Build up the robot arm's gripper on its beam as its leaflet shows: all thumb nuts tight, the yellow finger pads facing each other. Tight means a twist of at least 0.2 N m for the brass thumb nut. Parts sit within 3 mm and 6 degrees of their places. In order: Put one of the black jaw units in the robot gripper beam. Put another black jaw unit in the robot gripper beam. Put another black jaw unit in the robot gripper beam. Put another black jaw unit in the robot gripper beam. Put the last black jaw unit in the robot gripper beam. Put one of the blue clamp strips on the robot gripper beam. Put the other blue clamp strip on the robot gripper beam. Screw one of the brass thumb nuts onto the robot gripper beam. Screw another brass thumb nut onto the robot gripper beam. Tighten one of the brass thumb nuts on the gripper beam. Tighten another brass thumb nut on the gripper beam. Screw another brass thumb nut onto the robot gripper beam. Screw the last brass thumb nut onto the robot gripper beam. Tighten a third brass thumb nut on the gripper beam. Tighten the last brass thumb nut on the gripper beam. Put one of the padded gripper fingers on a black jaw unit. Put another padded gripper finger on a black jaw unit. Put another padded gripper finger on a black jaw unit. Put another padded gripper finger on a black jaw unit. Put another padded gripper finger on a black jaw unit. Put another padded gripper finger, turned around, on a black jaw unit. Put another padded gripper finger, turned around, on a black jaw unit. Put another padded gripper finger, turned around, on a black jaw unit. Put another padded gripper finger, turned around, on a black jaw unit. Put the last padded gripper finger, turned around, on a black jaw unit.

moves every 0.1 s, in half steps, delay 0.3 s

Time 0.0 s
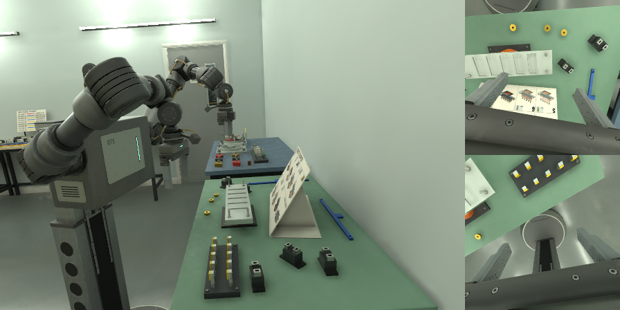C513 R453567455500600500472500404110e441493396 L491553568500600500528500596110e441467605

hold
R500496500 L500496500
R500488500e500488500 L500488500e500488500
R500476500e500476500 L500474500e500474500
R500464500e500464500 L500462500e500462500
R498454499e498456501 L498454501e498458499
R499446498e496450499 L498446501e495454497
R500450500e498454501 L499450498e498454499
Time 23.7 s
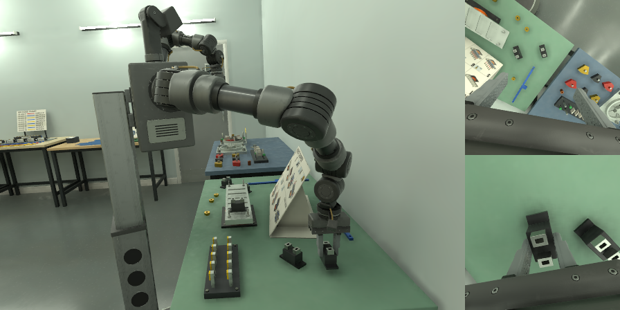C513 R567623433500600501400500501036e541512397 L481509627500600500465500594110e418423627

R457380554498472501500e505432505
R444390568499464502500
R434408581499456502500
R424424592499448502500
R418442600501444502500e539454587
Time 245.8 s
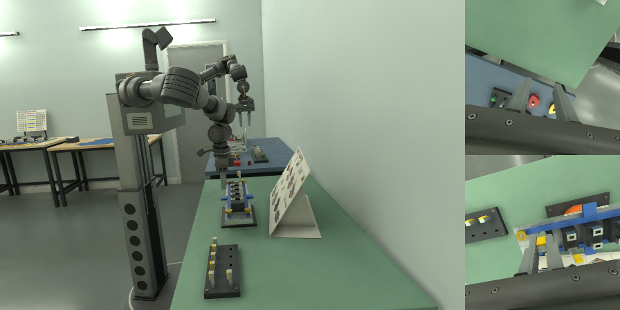C513 R488590504500600500499500600013e466493455 L517549638500600500402500480036e500457692

R550502613e560500608
R539512578
R523518545
R511518516
R502516501
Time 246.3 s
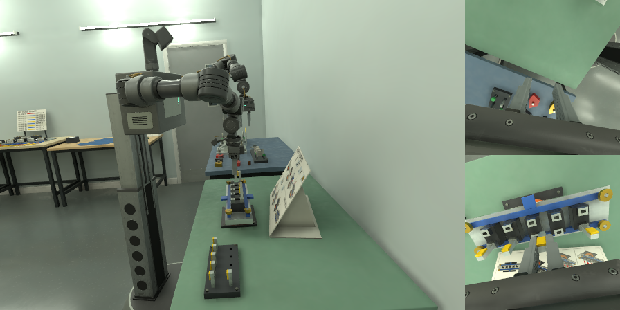C513 R500588537499600500499500600013e487493484 L517549638500600500402500480036e500457692

R499512498
R500508500
R500504500
R500502500
hold
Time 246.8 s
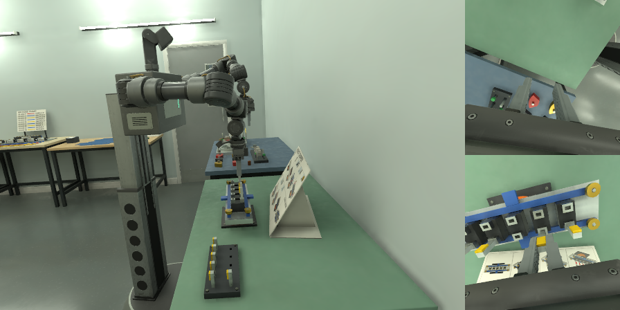C513 R503592543500600500499500600013e490497490 L517549638500600500402500480036e500457693

hold
hold
hold
R500502500
R502504499
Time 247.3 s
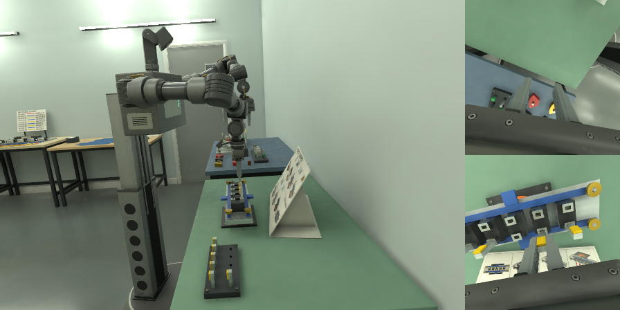C513 R503592543500600500499500600013e490497490 L517549638500600500402500480036e500457693

R502508499
R500510500
R500510500
R500510500
R500510500
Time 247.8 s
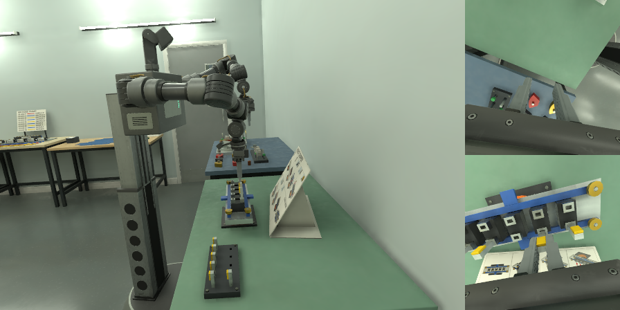C513 R504594543500600500499500600013e490498490 L517549638500600500402500480036e500457693

R500510500
R500510500
R500512500
R498510501
R500500500
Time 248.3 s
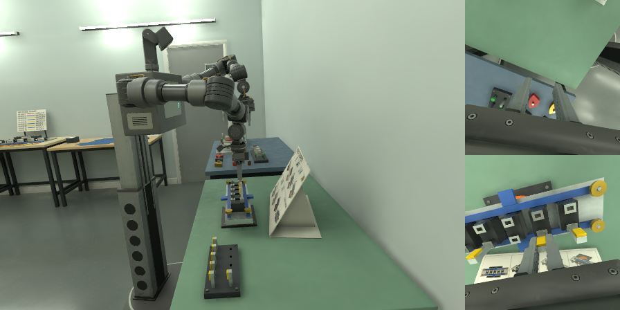C513 R504596543500600500499500600013e490500491 L517549638500600500402500480036e500457693

hold
hold
hold
hold
hold
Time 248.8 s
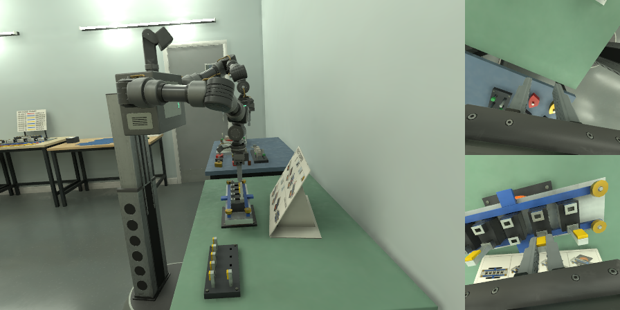C513 R504597543500600500499500600013e490501491 L517549638500600500402500480036e500457693

R498500501500500500514
R498500501500500500513
hold
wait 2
R499486498
R499466498
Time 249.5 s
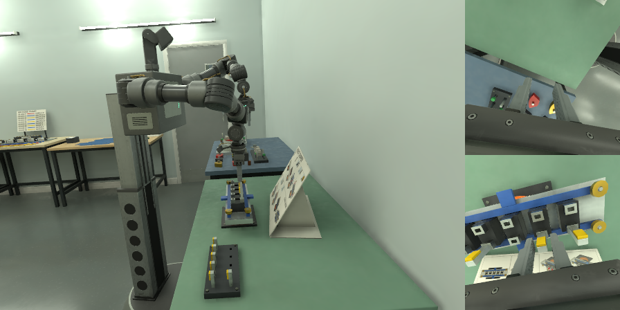C513 R504597543500600500499500600026e490501491 L517549638500600500402500480036e500457693

R499440490
R498422478e492422477
R495418445e477412455
R491428409e457428421
R487448381e441456400
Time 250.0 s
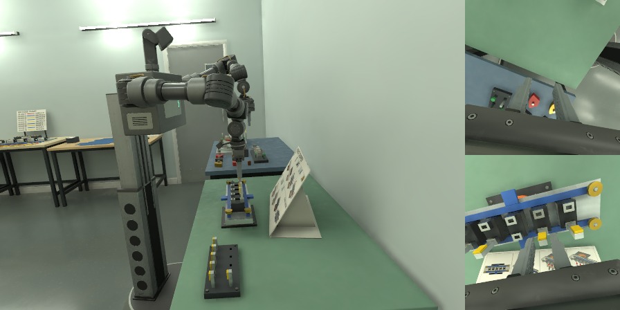C513 R504591542500600500499500600026e489496489 L517549638500600500402500480036e500457693

R486468369e428470393
R486484363
R487492365
R487500365
R487508365
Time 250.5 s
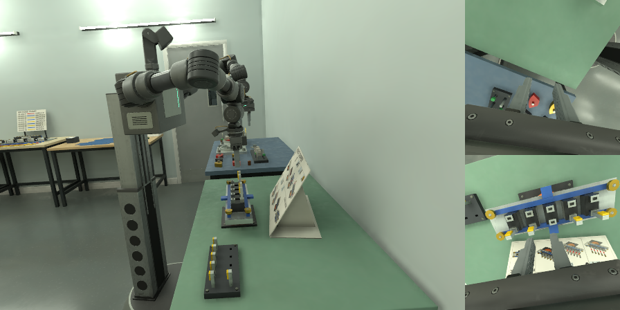C513 R501575519500600500499500600026e477480469 L517549638500600500402500480036e500457693

R487514365
R487522365e427510446
R487528366e433518454
R490532368
R488538370
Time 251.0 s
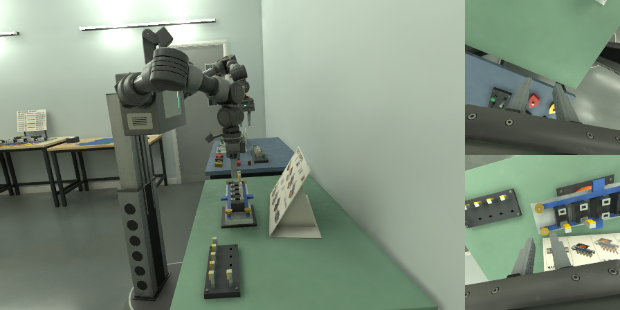C513 R498575483500600501499499600026e456482447 L517549638500600500402500480036e500457693

R486544371
R488552375
R488560377
R493570386
R492582392
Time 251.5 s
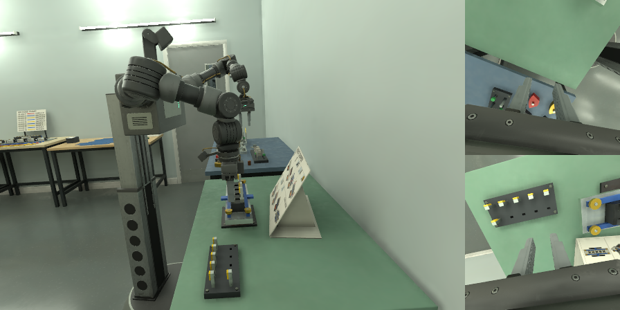C513 R495584449500600501499499600026e441488438 L517549638500600500402500480036e500457693

R493598408e528576517
R496612428
R498610457
R501592483
R502568499
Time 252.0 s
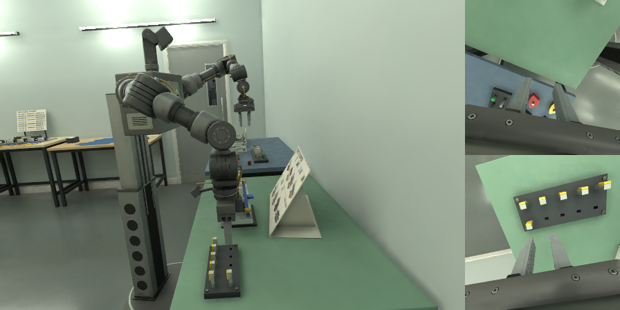C513 R492604419499600500499500600026e443501439 L517549638500600500402500480036e500457693

R503546503
R503526503
hold
hold
hold
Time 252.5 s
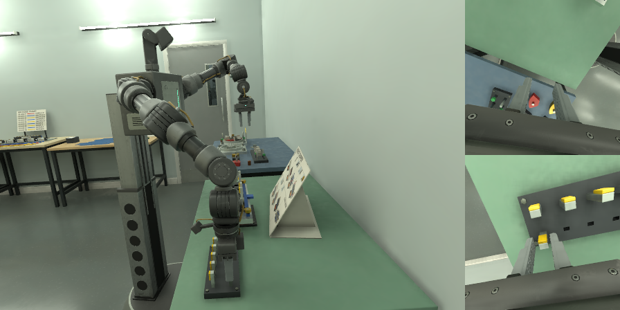C513 R491625413500600500499500600026e451519447 L517549638500600500402500480036e500457693

R501500502500500500474
hold
hold
hold
hold
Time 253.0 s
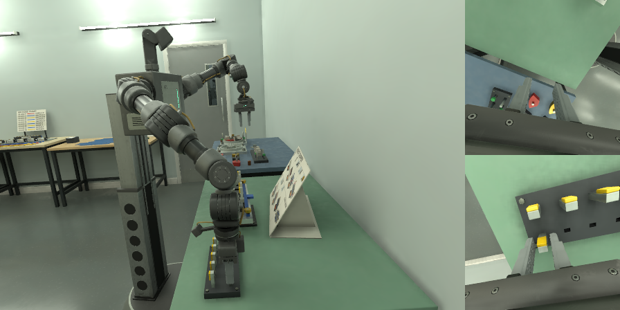C513 R491626413500600500499500600026e452520448 L517549638500600500402500480036e500457693

R500488500
R500470500
R502444516
R503422539
R504410567
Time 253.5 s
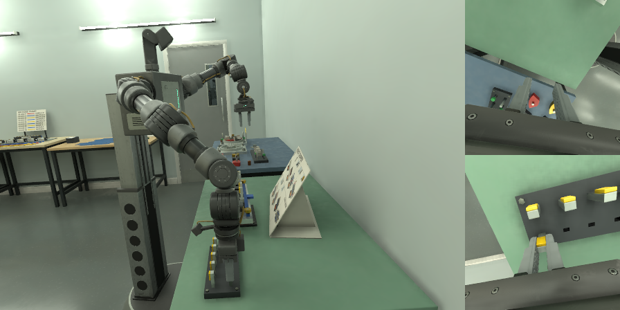C513 R491625413500600500499500600013e451519447 L517549638500600500402500480036e500457693

R507414590
R509422606
R511430613
R514438617
R513444619e521468509
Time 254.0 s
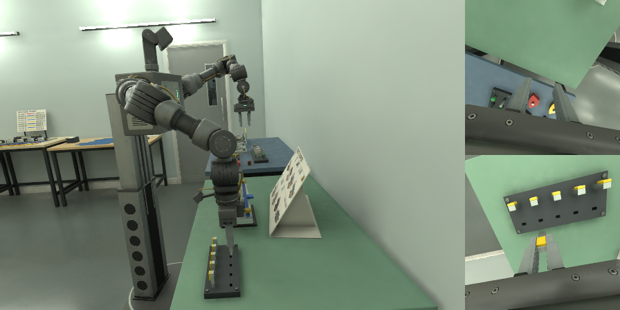C513 R493605428501600499499501600013e443503439 L517549638500600500402500480036e500457693

R511448621
R512450623
R512456625
R513460627
R514466629e572468550
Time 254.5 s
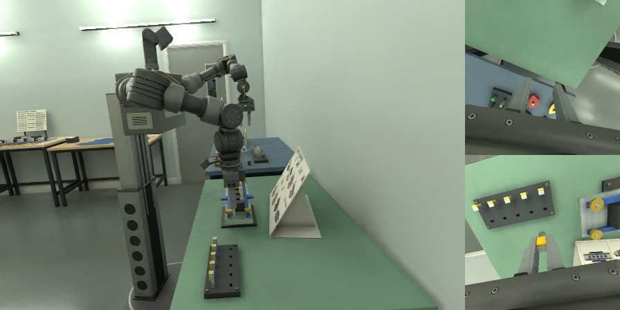C513 R496589459500600499499501600013e444494439 L517549638500600500402500480036e500457692

R513470627e577460559
R513474627e577470566
R512480632e580480577
R514492631e581478587
R514506629e576488593
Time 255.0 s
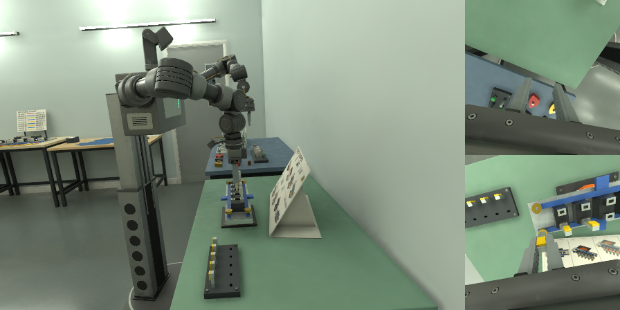C513 R500580492500600500499500600013e460487449 L517549638500600500402500480036e500457693

R511526613
R508546589
R506552557
R503550524
R500536506
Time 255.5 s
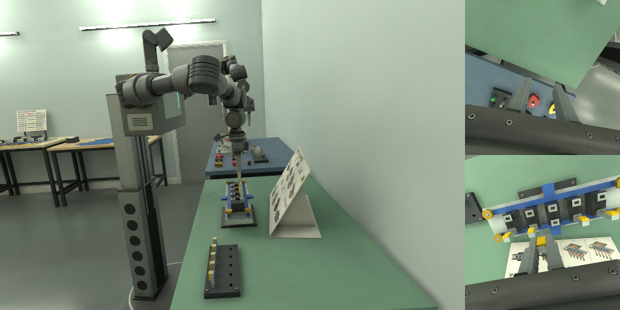C513 R503582523500600500499500600013e480485472 L517549638500600500402500480036e500458693

R500522500
R500512500
R500508500
hold
hold
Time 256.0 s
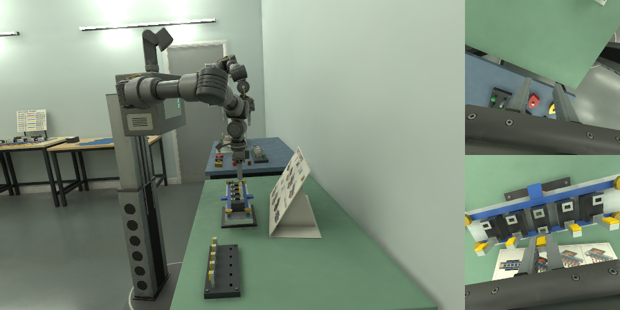C513 R504591529500600500499500600013e485493479 L517549638500600500402500480036e500458693

hold
R500500500
R500504500
R501508502
R501510502
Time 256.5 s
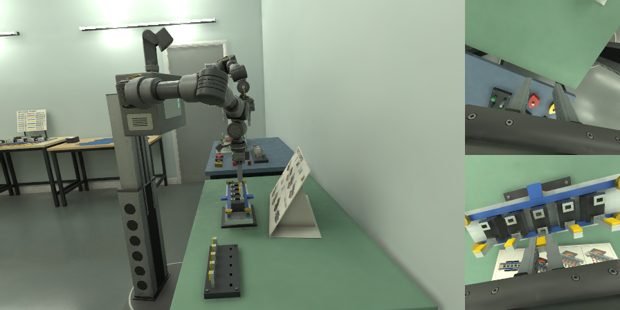C513 R504592529500600500499500600013e485494479 L517549638500600500402500480036e500458693

R500510500
R500510500
R500510500
R500510500
R500510500
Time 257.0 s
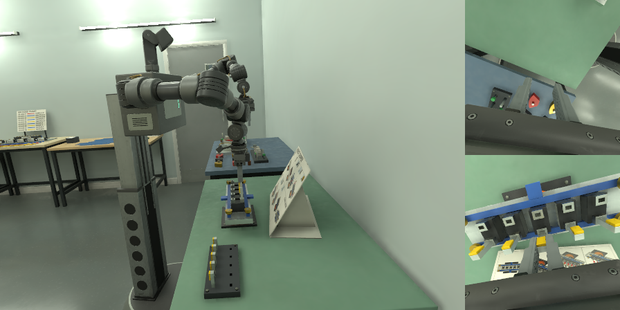C513 R504595529500600500499500600013e485496479 L517549638500600500402500480036e500458693

R500510500
R499510498
hold
hold
R500500500
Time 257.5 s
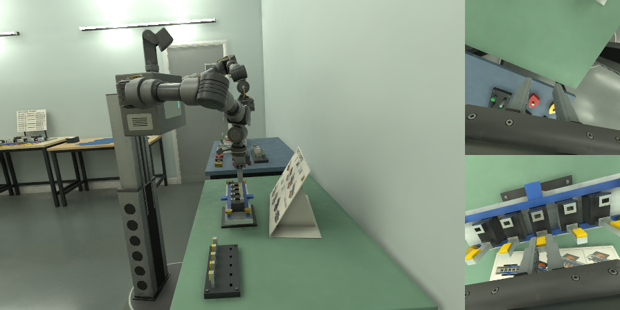C513 R504597529500600500499500600013e485498480 L517549638500600500402500480036e500458693

hold
hold
hold
R500500500500500500514
R500500500500500500513
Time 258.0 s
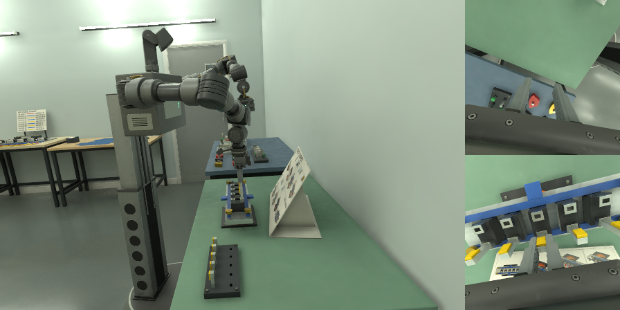C513 R504597529500600500499500600013e485498480 L517549638500600500402500480036e500458693

hold
hold
R500496500
R499482498
R499462498499502498500
R496426493499508498500
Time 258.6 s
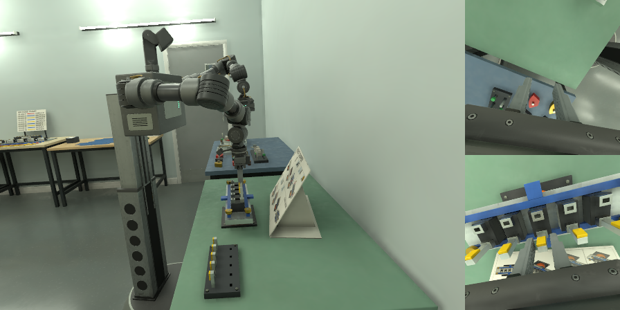C513 R504597529500600500499500600026e485498480 L517549638500600500402500480036e500458693

R493396483500520500500
R487398460498542501500e471412464
R481418439498566501500e459422451
R476450422501584502500e446452434
R474478414501594502500
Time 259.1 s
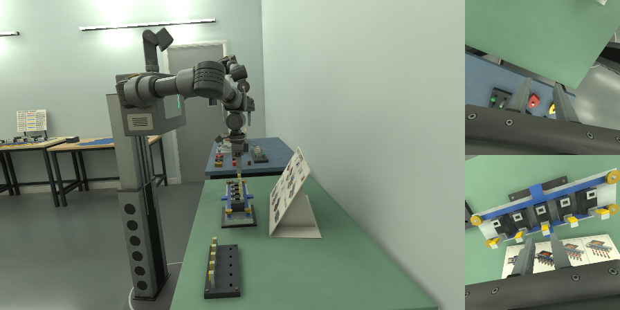C513 R503580526501600500509500600026e483488476 L517549638500600500402500480036e500458693

R473500410501598502500
R473512410500600500500
R471524411500600500500
R471530411500600500500e436524441
R471538413500598500500
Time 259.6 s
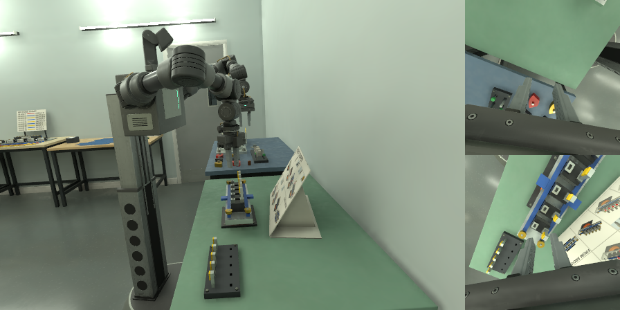C513 R497572506500600500577500563026e470479460 L517549638500600500402500480036e500458693

R473544412498598501500
R473552410498598501500
R473558410500598500500
R473564412500598500500
R471568413500598500500
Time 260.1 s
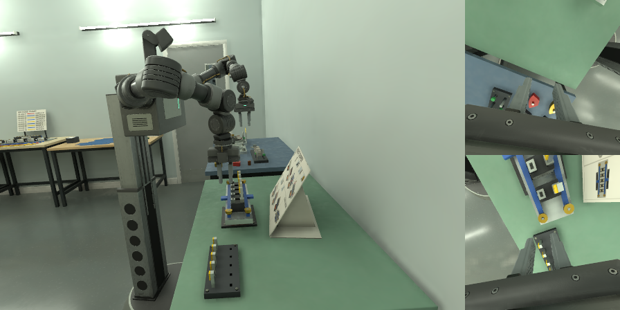C513 R489581482500600500598500479026e453486444 L517549638500600500402500480036e499458693

R471578411500598500500
R474584414499594498500
R476594422498588501500
R480598435498574501500e490544501
R489590460499544498500e504542507
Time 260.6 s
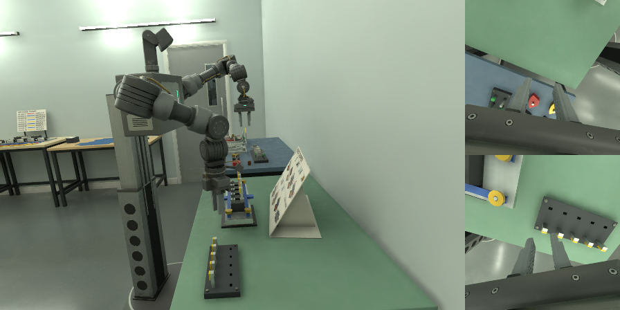C513 R482600459500600501545501411026e437498436 L517549638500600500402500480036e499458693

R495578483499520498500e513538511
R499558498
R502538501
R501518502
hold
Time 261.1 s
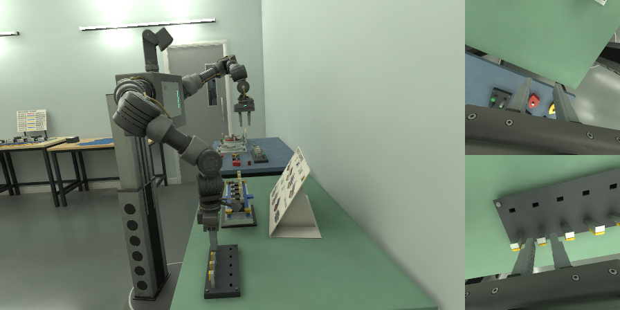C513 R478623447499600500500500400026e435510436 L517549638500600500402500480036e500457693

hold
hold
R500500500500500500474
hold
hold
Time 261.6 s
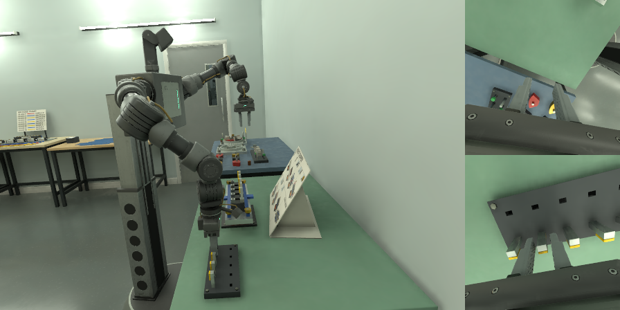C513 R478626447500600500501500400026e436513437 L517549638500600500402500480036e500458693

hold
R500490500
R501472502
R501446510500492500500
R503420526500478500500
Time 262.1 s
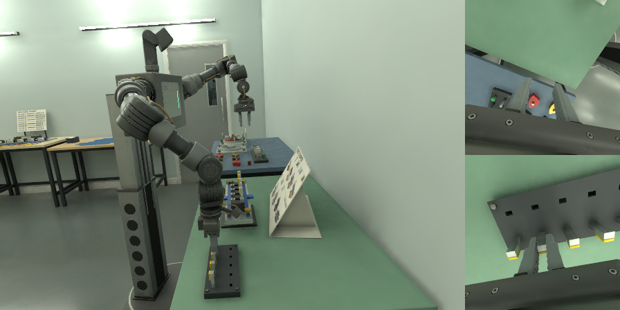C513 R478626447500600500501500400013e436513437 L517549638500600500402500480036e500458693

R508410552500458500500
R513412582500434500500e519456503
R514424602501418502500e541462513
R517436612499408502500e558468523
R518448615501404502500e571472532
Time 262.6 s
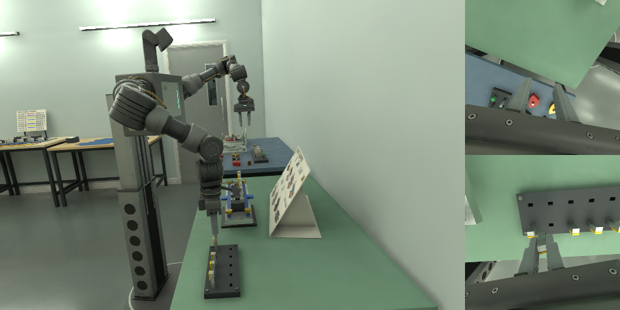C513 R480609455501600500522500402013e433505435 L517549638500600500402500480036e500458693

R519456617500404500500
R516464616500406500500
R518468615500406500500
R518474615501404502500e593480571
R518476615501404502500
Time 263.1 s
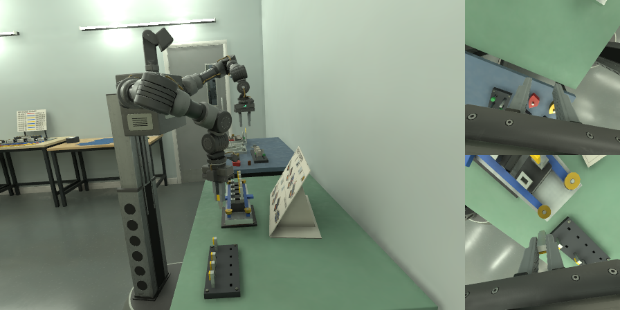C513 R484594484500600500587499450013e448497441 L517549638500600500402500480036e500458693

R518480615500406500500
R516484616500406500500
R516486614500406500500
R516488616502406501500e568484601
R518492615502406499500
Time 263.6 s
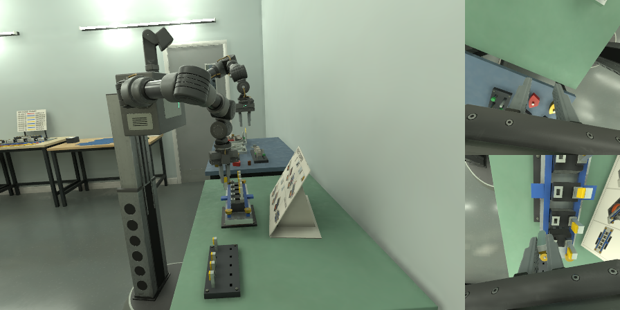C513 R489588514500600499594500534013e471493460 L517549638500600500402500480036e500457693

R518498615500406500500
R516504608500412500500
R515508596502422499500
R509514570502442499500
R506520542500464500500
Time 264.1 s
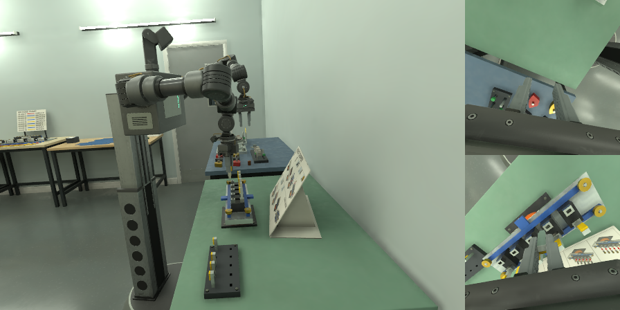C513 R493586544500600499536501593013e488490487 L517549638500600500402500480036e500457692

R503520518500482500500
R502518506
R500514500
R500510500
R500506500
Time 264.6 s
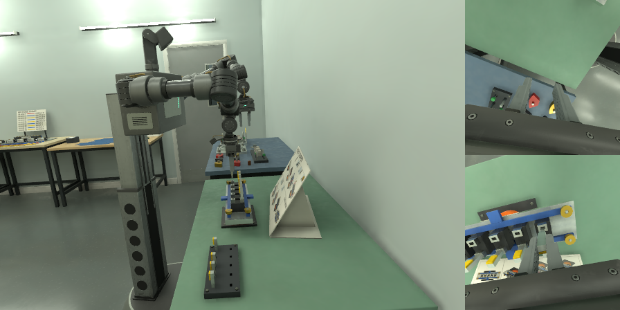C513 R495591557500600500499500600013e494493503 L517549638500600500402500480036e500457693

hold
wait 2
R499500498
R499502498501500498500
R500506500
R500510500
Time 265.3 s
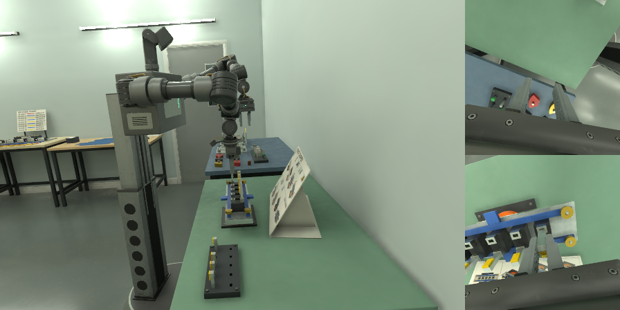C513 R495593557500600500499500600013e494495504 L517549638500600500402500480036e500457693

R500510500
R500510500
R498510501
R498514501
R500500500
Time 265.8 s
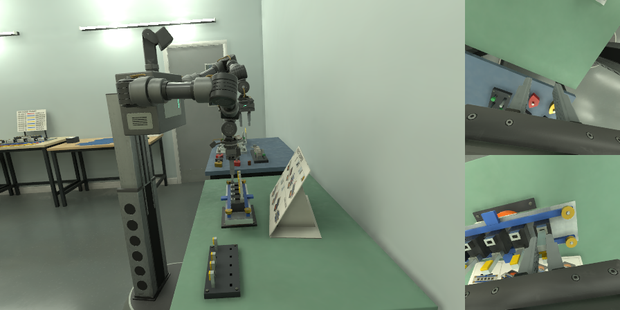C513 R495594557501600500499500600013e494497503 L517549638500600500402500480036e500457693

hold
hold
hold
hold
hold
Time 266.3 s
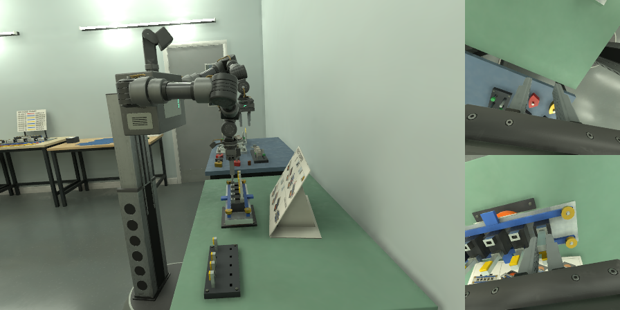C513 R496594557501600500499500600013e494497503 L517549638500600500402500480036e500457693

hold
R500496500
R498494501
R498494501498502501500
R498498501
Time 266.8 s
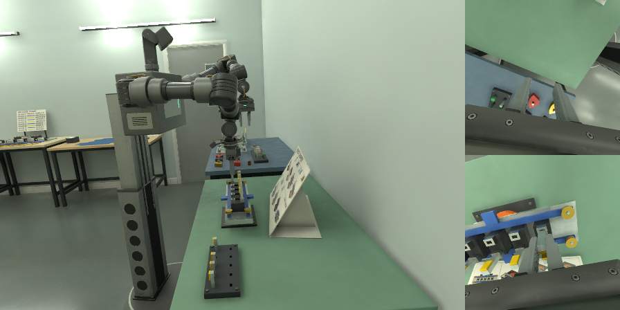C513 R496594557501600500499500600013e494497503 L517549638500600500402500480036e500457693

R500504500
R500510500
R500510500
R499510498
R499510498
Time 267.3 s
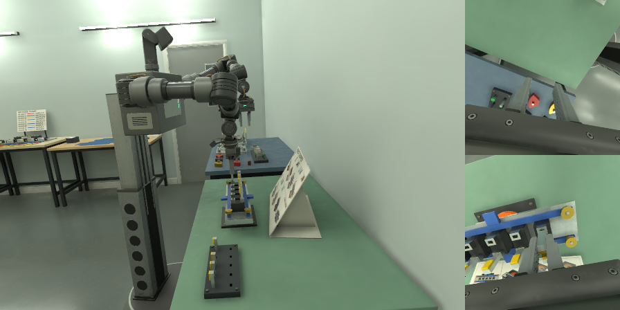C513 R495594557500600500500500600013e494496504 L517549638500600500402500480036e500457693

R500510500
R500510500
R500508500
R500504500
hold
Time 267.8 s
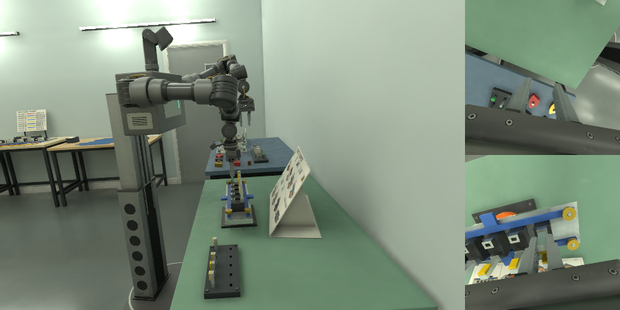C513 R495597557500600500500500600013e494499504 L517549638500600500402500480036e500457693

hold
R500500500
hold
hold
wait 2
R500500500500500500514
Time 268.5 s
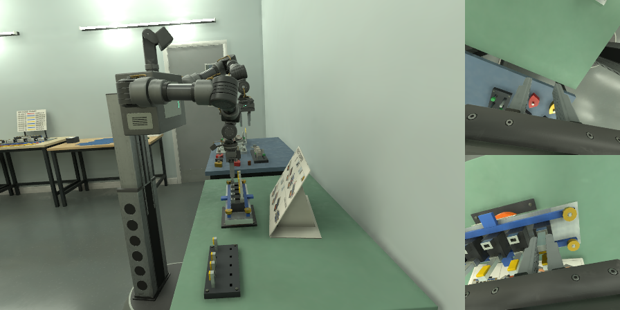C513 R495597557500600500500500600013e494499504 L517549638500600500402500480036e500457693

R500500500500500500513
hold
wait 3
R500490500
R500474500
R498442494500504500500
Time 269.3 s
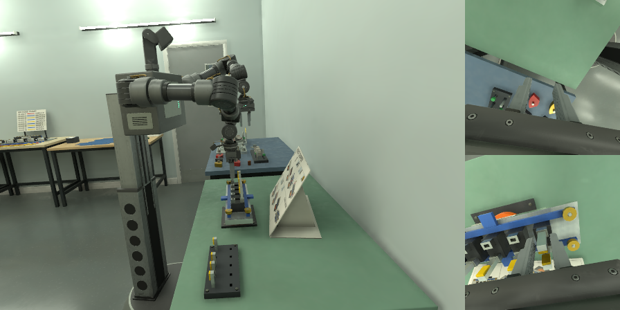C513 R495597557500600500500500600026e494499504 L517549638500600500402500480036e500457693

R496408487500512500500
R495396466500530500500e486404465
R489408439501554502500e474404443
R484434415501576502500e463436415
R482464399501590502500e456468402
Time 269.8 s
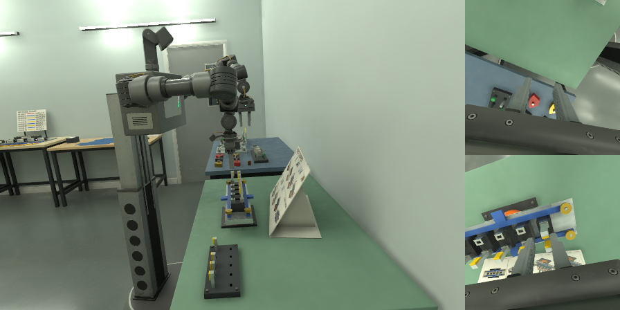C513 R495583555501600500506500600026e493491501 L517549638500600500402500480036e500457693

R482490391500598500500e451494393
R481506389500600500500e445512395
R482518391501600502500e441520402
R482528393499600502500
R482536393498600501500
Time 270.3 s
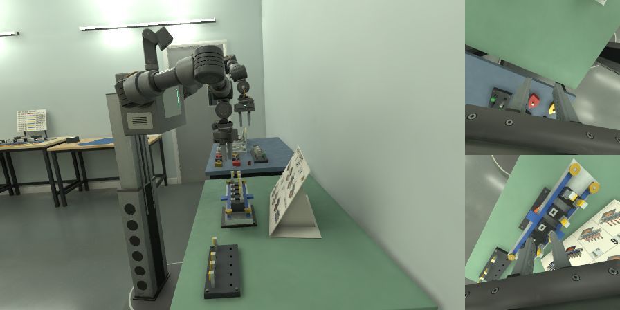C513 R491572531501600500572499569026e483477480 L517549638500600500402500480036e500457693

R480544391500598500500
R480550391500598500500
R480556391500600500500e420538431
R482560393498600501500e423544441
R482564393498598501500
